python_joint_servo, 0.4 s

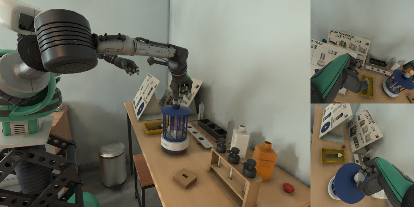R joints -43 125 49 86 126 -50 -23, 587 -269 239, -1 0 -100, 77 64 -1, 21, tips 14 29 124, 24 67 125, 6 63 124, -9 40 62, -21 40 56. L joints 99 61 -74 128 -119 56 -71, 506 54 325, 21 -74 -64, -96 -26 0, 17, tips 15 -25 124, 16 -69 125, 7 -43 74, -10 -40 66, -22 -39 60. Torso joints 234. Camera 211 -812 442, 42 85 -31, 90 -44 0
right.servo_j([-0.750, 2.183, 0.859, 1.507, 2.193, -0.879, -0.401])
right.gripper.move(0.021)
right.move_thumb(0.014, 0.029, 0.124)
right.move_index(0.024, 0.067, 0.125)
right.move_middle(0.006, 0.063, 0.124)
right.move_ring(-0.009, 0.040, 0.062)
right.move_little(-0.021, 0.040, 0.056)
left.servo_j([1.720, 1.072, -1.299, 2.228, -2.070, 0.975, -1.241])
left.gripper.move(0.017)
left.move_thumb(0.015, -0.025, 0.124)
left.move_index(0.016, -0.069, 0.125)
left.move_middle(0.007, -0.043, 0.074)
left.move_ring(-0.010, -0.040, 0.066)
left.move_little(-0.022, -0.039, 0.060)
torso.move(0.234)

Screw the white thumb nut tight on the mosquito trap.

right.servo_j([-0.438, 2.404, 0.477, 1.738, 1.762, -0.713, 0.788])
right.gripper.move(0.007)
right.move_thumb(0.017, 0.040, 0.121)
right.move_index(0.023, 0.061, 0.124)
right.move_middle(0.006, 0.060, 0.123)
right.move_ring(-0.010, 0.040, 0.058)
right.move_little(-0.021, 0.040, 0.053)
left.servo_j([1.722, 1.072, -1.298, 2.226, -2.066, 0.977, -1.243])
left.move_index(0.015, -0.069, 0.125)
left.move_middle(0.006, -0.044, 0.074)
left.move_ring(-0.010, -0.040, 0.065)
left.move_little(-0.021, -0.039, 0.059)
torso.move(0.233)
